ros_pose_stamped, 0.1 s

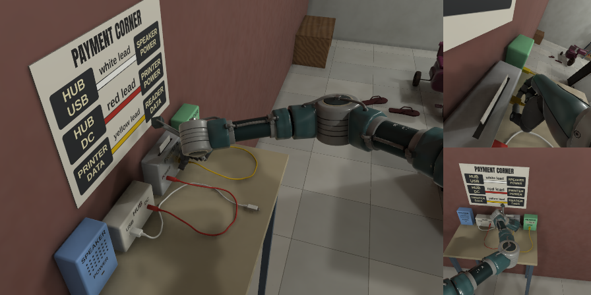R 723 -288 31, 34 4 -94, 12 -99 0, 4, tips 17 33 107, 18 58 109, 6 45 62, -11 43 56, -22 41 51. Base. Camera 286 395 702, 34 -72 -61, -90 -43 0
pose: {position: {x: 0.7231, y: -0.2877, z: 0.0312}, orientation: {x: -0.983, y: -0.061, z: -0.174, w: 0.012}}
gripper: {position: 0.0041}
thumb: {thumb_x: 0.0175, thumb_y: 0.0327, thumb_z: 0.1070}
index: {index_x: 0.0182, index_y: 0.0584, index_z: 0.1085}
middle: {middle_x: 0.0062, middle_y: 0.0452, middle_z: 0.0623}
ring: {ring_x: -0.0105, ring_y: 0.0428, ring_z: 0.0556}
little: {little_x: -0.0219, little_y: 0.0414, little_z: 0.0508}
base: {forward: 0.0000, left: 0.0000, turn_left: 0.000}

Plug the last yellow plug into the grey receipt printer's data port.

pose: {position: {x: 0.7220, y: -0.2881, z: 0.0310}, orientation: {x: -0.983, y: -0.059, z: -0.173, w: 0.011}}
gripper: {position: 0.0062}
thumb: {thumb_x: 0.0174, thumb_y: 0.0308, thumb_z: 0.1072}
index: {index_x: 0.0181, index_y: 0.0600, index_z: 0.1086}
middle: {middle_x: 0.0063, middle_y: 0.0444, middle_z: 0.0629}
ring: {ring_x: -0.0103, ring_y: 0.0427, ring_z: 0.0556}
little: {little_x: -0.0211, little_y: 0.0405, little_z: 0.0516}
base: {forward: -0.0002, left: 0.0000, turn_left: -0.001}
